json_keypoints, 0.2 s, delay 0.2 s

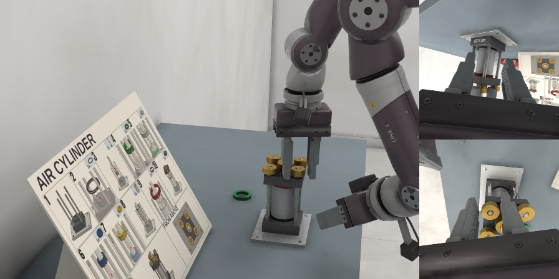R 449 22 141, 0 0 -100, 91 42 0, 35. L 367 73 88, 66 -48 -57, 59 81 0, 42. Base. Camera 173 1162 633, 34 -87 -35, -93 -37 1
{"right": {"points": [448.8, 21.4, 260.8, 423.7, 10.1, 140.8, 473.4, 33.0, 140.8]}, "left": {"points": [288.1, 131.0, 156.7, 385.6, 97.8, 87.9, 349.3, 48.0, 88.1]}, "base": [0.0, 0.0, 0.000]}

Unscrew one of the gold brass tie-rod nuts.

{"right": {"points": [453.0, 21.8, 261.1, 425.8, 25.1, 141.1, 480.2, 19.6, 141.1]}, "left": {"points": [287.8, 131.0, 156.8, 385.3, 97.8, 88.0, 349.0, 48.0, 88.2]}, "base": [0.1, 0.0, 0.000]}
